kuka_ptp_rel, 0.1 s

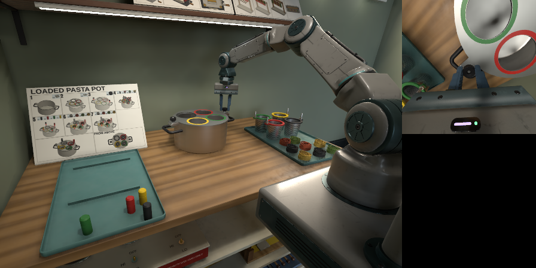R joints 20 57 36 63 -32 70 -134, 715 -28 1034, 0 0 -100, 52 86 0, 25. Torso joints 615. Base. Camera -141 531 1308, 83 -42 -38, -44 -90 2

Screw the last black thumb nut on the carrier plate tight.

PTP_REL {A1 -0.02, A2 -0.23, A3 -0.38, A4 0.28, A5 0.39, A6 -0.22, A7 1.76}
GRIP(19.1)
